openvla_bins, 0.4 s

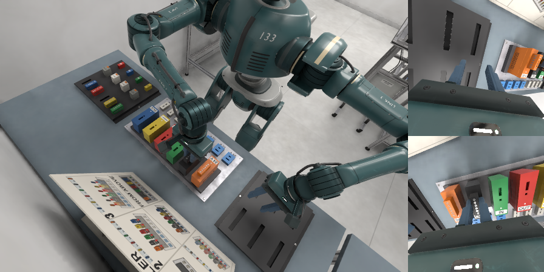R -43 61 652, -11 54 84, -74 -61 29, 15. L 161 194 620, -52 44 73, -66 -75 -1, 46. Base. Camera 668, 11 -53 -84

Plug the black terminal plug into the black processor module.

128 130 131 128 128 128 0 128 128 128 128 128 128 106 128 128 128
